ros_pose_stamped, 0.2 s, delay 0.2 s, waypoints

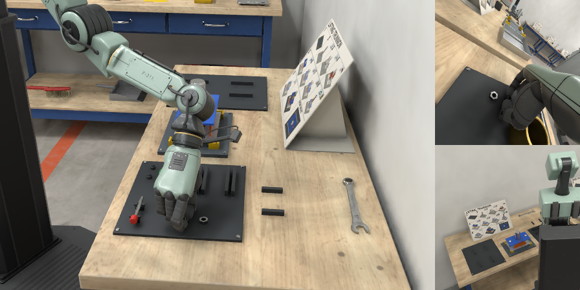R 742 -168 856, 1 -4 -100, 22 -97 4, 3, tips 23 39 128, 24 70 131, 8 52 78, -13 50 70. Base. Camera 1238 -874 1512, -45 76 -47, 86 51 1
pose: {position: {x: 0.7423, y: -0.1680, z: 0.8557}, orientation: {x: 0.994, y: 0.110, z: 0.003, w: 0.022}}
gripper: {position: 0.0033}
thumb: {thumb_x: 0.0226, thumb_y: 0.0389, thumb_z: 0.1278}
index: {index_x: 0.0242, index_y: 0.0703, index_z: 0.1306}
middle: {middle_x: 0.0083, middle_y: 0.0523, middle_z: 0.0780}
ring: {ring_x: -0.0134, ring_y: 0.0496, ring_z: 0.0697}
base: {forward: 0.0000, left: 0.0000, turn_left: 0.000}

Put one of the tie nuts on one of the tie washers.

pose: {position: {x: 0.7418, y: -0.1667, z: 0.8635}, orientation: {x: 0.993, y: 0.112, z: 0.001, w: 0.022}}
gripper: {position: 0.0000}
thumb: {thumb_x: 0.0227, thumb_y: 0.0446, thumb_z: 0.1256}
index: {index_x: 0.0253, index_y: 0.0634, index_z: 0.1276}
middle: {middle_x: 0.0083, middle_y: 0.0531, middle_z: 0.0766}
ring: {ring_x: -0.0135, ring_y: 0.0521, ring_z: 0.0676}
